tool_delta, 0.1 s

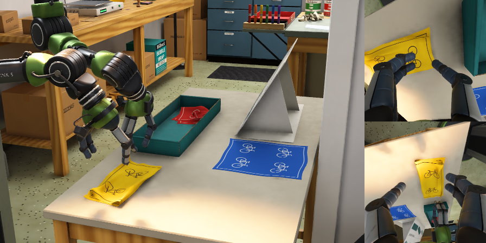R -187 483 1127, 4 97 24, -91 -6 42, 81, tips 0 -49 145, 12 49 147, -12 49 146. L -130 547 1351, -4 100 -4, 68 5 73, 32, tips 0 22 145, 12 -28 147, -12 -27 147. Base. Camera 621, 0 34 94, 100 1 0

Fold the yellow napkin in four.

R501501480504494501499t500500500i500499500m500500500 L499501509497499475495t500499500i500505500m500505500 B500500500
